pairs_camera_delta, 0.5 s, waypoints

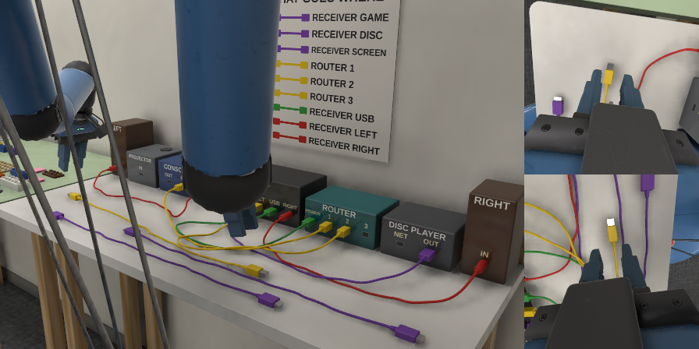R -32 89 886, 23 96 15, -53 25 -81, 28. L -462 -27 1245, -26 84 48, 65 -21 73, 28. Base. Camera 426, 0 -96 -29

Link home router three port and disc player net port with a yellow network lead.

R: position x=+12 y=+20 z=-4 rotation rx=-2.7 ry=+4.7 rz=-2.4 | L: position x=+0 y=+0 z=-1 | base forward=+0 left=+0 turn_left=+0.0
